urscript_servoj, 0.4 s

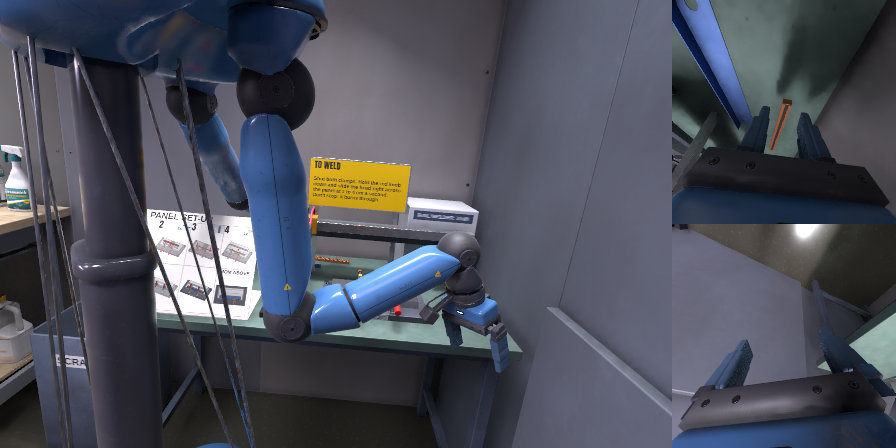R joints 29 0 119 0 -99 -23, 442 -413 134, 31 -17 -94, 12 98 -14, 94. L joints 39 37 51 24 -85 -84, 582 511 62, 30 -27 -91, 68 73 0, 40. Torso joints 698. Base. Camera -176 -703 528, 60 76 -25, 79 -61 8
servoj([0.5002, 0.0034, 2.0789, 0.0009, -1.7210, -0.4022]) # right
rq_move(0) # right
servoj([0.6872, 0.6425, 0.8927, 0.4147, -1.4821, -1.4636]) # left
rq_move(146) # left
set_torso([0.698])
set_base([0.000, 0.000, 0.0000])

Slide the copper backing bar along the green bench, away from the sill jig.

servoj([0.5010, 0.0028, 2.0798, 0.0016, -1.7214, -0.4027]) # right
servoj([0.6384, 0.6694, 0.8462, 0.4136, -1.4430, -1.4265]) # left
set_base([0.000, 0.000, -0.0002])
